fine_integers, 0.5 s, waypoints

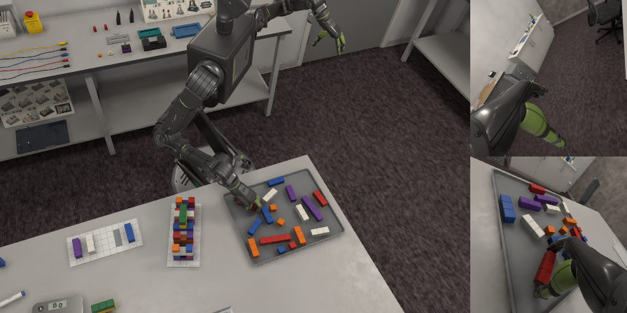R 314 -351 22, 0 0 -100, 100 3 0, 84, tips 15 -2 125, 23 96 125, 7 96 125, -10 40 66, -21 39 60. L 367 345 367, 0 0 -100, -100 0 0, 96, tips 15 12 123, 21 -106 124, 4 -106 125, -13 -107 122, -28 -104 102. Base. Camera 542 -1142 1469, -21 55 -81, 90 42 6
31360,-35055,2206,-21839,-22564,-56,8364,1501,-244,12452,2339,9606,12540,671,9634,12511,-994,4006,6590,-2146,3909,5965,36738,34452,36655,22199,-22201,12,9600,1503,1197,12309,2111,-10565,12424,401,-10618,12530,-1256,-10691,12154,-2816,-10436,10223,0,0,0

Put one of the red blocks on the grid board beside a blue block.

31357,-35045,2203,-21837,-22563,-54,5763,1519,518,12458,2334,8663,12538,666,8697,12511,-1003,4056,6549,-2070,3862,5974,36755,34451,36650,22203,-22204,2,9600,1502,1197,12309,2111,-10565,12424,401,-10618,12530,-1256,-10691,12154,-2816,-10436,10223,-4,1,1
